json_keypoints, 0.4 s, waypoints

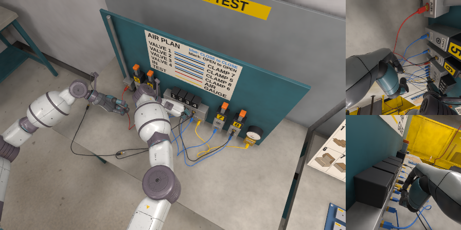R 954 -50 929, 26 -30 -92, -7 -95 30, 0, tips 24 44 134, 27 69 135, 9 56 78. L 832 207 976, 20 -98 -3, 0 -3 100, 8, tips 24 -38 133, 26 -79 135, 9 -54 93. Base. Camera 467 -288 1949, 40 25 -88, 48 -87 -3
{"right": {"points": [922.0, -13.8, 1038.8, 954.3, -40.8, 926.0, 953.0, -59.9, 932.0], "thumb": [23.9, 43.7, 133.6], "index": [27.3, 69.5, 135.0], "middle": [8.9, 55.9, 78.2]}, "left": {"points": [807.5, 324.8, 980.1, 831.6, 206.9, 990.6, 831.6, 207.8, 962.3], "thumb": [24.3, -37.6, 133.4], "index": [26.1, -78.7, 135.3], "middle": [8.9, -53.9, 92.6]}, "base": [0.0, 0.0, 0.000]}

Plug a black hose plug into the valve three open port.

{"right": {"points": [927.2, -12.7, 1037.9, 959.6, -39.7, 925.1, 958.2, -58.8, 931.1], "thumb": [26.4, 52.1, 130.4], "index": [29.1, 58.8, 128.8], "middle": [8.8, 56.0, 78.1]}, "left": {"points": [807.4, 324.8, 980.3, 831.5, 206.9, 990.8, 831.5, 207.8, 962.4], "thumb": [24.5, -37.6, 133.4], "index": [26.0, -78.3, 135.3], "middle": [8.8, -54.0, 92.2]}, "base": [0.2, 0.0, 0.000]}
